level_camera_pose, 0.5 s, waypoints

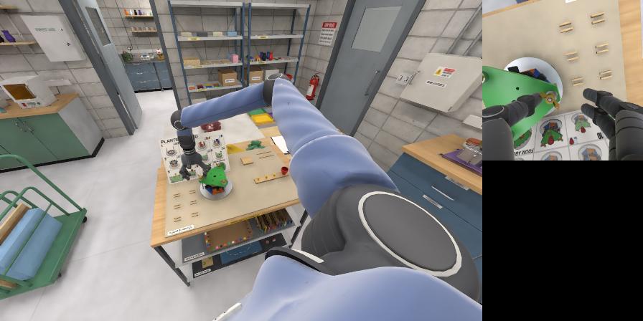R -266 690 662, 0 100 0, -100 0 -1, 71, tips 0 -48 176, 15 46 176, -15 45 177. Base. Camera 1700, 0 65 76, 100 0 0
R434672416500600500400500499071t500500500i500500500m500500500 B500500500

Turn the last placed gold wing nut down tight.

R425672411500600500400500499071m500499499
